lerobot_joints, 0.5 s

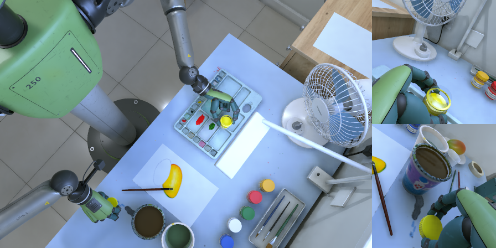R joints 37 63 -82 137 8 -79 90, 355 -215 89, -1 0 -100, 99 -13 -1, 36, tips 15 21 124, 24 71 125, 6 73 125, -10 43 56, -22 42 51. L joints -12 50 -29 114 -35 -39 151, 479 276 79, 67 -52 -53, -64 -77 -5, 37, tips 15 -20 124, 23 -71 125, 6 -73 125, -10 -43 56, -22 -42 51. Camera 532 -7 1066, -16 18 -97, 77 64 -1
{"right_j1.pos": 36.9, "right_j2.pos": 62.8, "right_j3.pos": -81.8, "right_j4.pos": 137.0, "right_j5.pos": 7.5, "right_j6.pos": -79.0, "right_j7.pos": 90.5, "right_grip.pos": 37, "right_thumb_x.pos": 14.9, "right_thumb_y.pos": 20.8, "right_thumb_z.pos": 124.3, "right_index_x.pos": 24.2, "right_index_y.pos": 70.9, "right_index_z.pos": 125.5, "right_middle_x.pos": 6.1, "right_middle_y.pos": 72.7, "right_middle_z.pos": 125.3, "right_ring_x.pos": -9.8, "right_ring_y.pos": 42.7, "right_ring_z.pos": 55.9, "right_little_x.pos": -21.9, "right_little_y.pos": 42.1, "right_little_z.pos": 50.9, "left_j1.pos": -11.9, "left_j2.pos": 50.2, "left_j3.pos": -28.8, "left_j4.pos": 113.9, "left_j5.pos": -35.4, "left_j6.pos": -39.2, "left_j7.pos": 150.8, "left_grip.pos": 39, "left_thumb_x.pos": 15.5, "left_thumb_y.pos": -19.9, "left_thumb_z.pos": 124.1, "left_index_x.pos": 23.4, "left_index_y.pos": -71.1, "left_index_z.pos": 125.3, "left_middle_x.pos": 5.8, "left_middle_y.pos": -73.5, "left_middle_z.pos": 125.1, "left_ring_x.pos": -10.0, "left_ring_y.pos": -42.9, "left_ring_z.pos": 56.0, "left_little_x.pos": -21.7, "left_little_y.pos": -41.5, "left_little_z.pos": 51.3}

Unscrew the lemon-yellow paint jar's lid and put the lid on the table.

{"right_j1.pos": 28.0, "right_j2.pos": 55.7, "right_j3.pos": -80.2, "right_j4.pos": 128.6, "right_j5.pos": 2.8, "right_j6.pos": -93.8, "right_j7.pos": 113.2, "right_grip.pos": 22, "right_thumb_x.pos": 18.8, "right_thumb_y.pos": 56.7, "right_thumb_z.pos": 112.3, "right_index_x.pos": 21.6, "right_index_y.pos": 53.1, "right_index_z.pos": 120.4, "right_middle_x.pos": 5.8, "right_middle_y.pos": 54.7, "right_middle_z.pos": 119.3, "right_ring_x.pos": -10.0, "right_ring_y.pos": 42.0, "right_ring_z.pos": 56.4, "right_little_x.pos": -21.6, "right_little_y.pos": 42.2, "right_little_z.pos": 51.0, "left_j1.pos": -12.8, "left_j2.pos": 48.2, "left_j3.pos": -25.8, "left_j4.pos": 113.3, "left_j5.pos": -34.8, "left_j6.pos": -48.8, "left_j7.pos": 151.7, "left_grip.pos": 24, "left_thumb_x.pos": 19.0, "left_thumb_y.pos": -54.8, "left_thumb_z.pos": 112.1, "left_index_x.pos": 21.7, "left_index_y.pos": -55.0, "left_index_z.pos": 120.4, "left_middle_x.pos": 5.4, "left_middle_y.pos": -55.3, "left_middle_z.pos": 119.1, "left_ring_x.pos": -10.3, "left_ring_y.pos": -42.4, "left_ring_z.pos": 56.2, "left_little_x.pos": -21.1, "left_little_y.pos": -40.6, "left_little_z.pos": 52.2}
